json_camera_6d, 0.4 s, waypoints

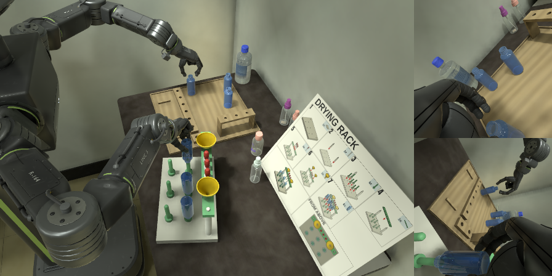R -61 16 940, 47 58 66, -2 -74 67, 28, tips 13 17 104, 20 57 105, 5 58 106, -8 35 50, -18 34 46. L -63 -248 1248, 1 66 75, -98 15 -12, 32, tips 13 -17 104, 20 -61 105, 5 -62 106, -8 -34 55, -18 -33 50. Base. Camera 875, -1 -67 -75
{"right": {"position": [-0.061, 0.016, 0.940], "rotation": [-0.880, 0.329, 0.341, -0.018, -0.743, 0.669], "gripper": 0.028, "thumb": [0.013, 0.017, 0.104], "index": [0.020, 0.057, 0.105], "middle": [0.005, 0.058, 0.106], "ring": [-0.008, 0.035, 0.050], "little": [-0.018, 0.034, 0.046]}, "left": {"position": [-0.063, -0.248, 1.248], "rotation": [0.193, 0.733, -0.652, -0.981, 0.149, -0.123], "gripper": 0.032, "thumb": [0.013, -0.017, 0.104], "index": [0.020, -0.061, 0.105], "middle": [0.005, -0.062, 0.106], "ring": [-0.008, -0.034, 0.055], "little": [-0.018, -0.033, 0.050]}, "base": [0.000, 0.000, 0.000]}

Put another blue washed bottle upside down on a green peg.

{"right": {"position": [-0.062, 0.038, 0.964], "rotation": [-0.880, 0.330, 0.342, -0.018, -0.743, 0.669], "gripper": 0.013, "thumb": [0.013, 0.023, 0.103], "index": [0.020, 0.053, 0.105], "middle": [0.005, 0.055, 0.105], "ring": [-0.008, 0.035, 0.050], "little": [-0.018, 0.033, 0.046]}, "left": {"position": [-0.062, -0.242, 1.254], "rotation": [0.194, 0.733, -0.652, -0.981, 0.150, -0.123], "gripper": 0.032, "thumb": [0.013, -0.016, 0.104], "index": [0.020, -0.061, 0.105], "middle": [0.005, -0.062, 0.106], "ring": [-0.008, -0.034, 0.055], "little": [-0.018, -0.033, 0.050]}, "base": [0.000, 0.000, 0.000]}
